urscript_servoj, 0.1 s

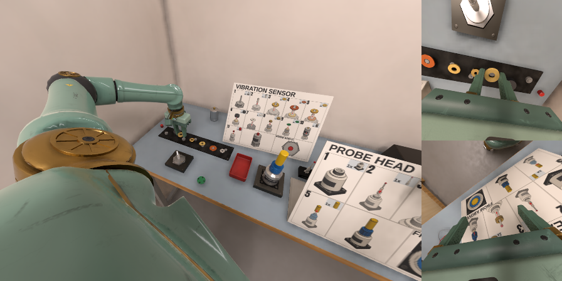R joints 121 33 -119 80 -96 97 -173, 548 -226 250, 0 0 -100, -5 100 0, 110. L joints 64 91 -79 97 111 -83 54, 352 552 71, 0 1 -100, -39 92 0, 31. Torso joints 367. Base. Head 48 45. Camera 111 61 546, 47 53 -71, 74 -67 0
servoj([2.1147, 0.5706, -2.0742, 1.3953, -1.6671, 1.6870, -3.0118]) # right
rq_move(0) # right
servoj([1.1210, 1.5834, -1.3747, 1.6970, 1.9398, -1.4434, 0.9365]) # left
rq_move(182) # left
set_torso([0.367])
set_base([0.000, 0.000, 0.0000])
set_head([0.8360, 0.7839])

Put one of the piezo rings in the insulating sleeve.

servoj([1.1234, 1.6511, -1.3601, 1.8320, 1.9481, -1.4698, 1.0161]) # left
rq_move(191) # left
set_base([0.000, 0.000, -0.0003])
